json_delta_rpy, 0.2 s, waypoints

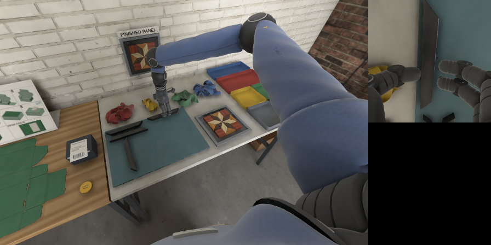R 848 -129 845, 0 0 -100, -99 -14 0, 26, tips 0 -25 158, 15 23 160, -15 24 160. Camera 134 -30 1536, 63 -21 -75, -31 -95 0

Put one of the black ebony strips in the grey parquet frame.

{"arm": {"position": {"x": -0.1, "y": 0.2, "z": -1.2}, "rotation": {"roll": -0.1, "pitch": -0.1, "yaw": 0.1}, "grip": 0.18, "thumb": {"thumb_x": 0.0, "thumb_y": -0.2, "thumb_z": 0.0}, "index": {"index_x": 0.0, "index_y": 1.0, "index_z": -0.1}, "middle": {"middle_x": 0.0, "middle_y": 0.7, "middle_z": -0.1}}}
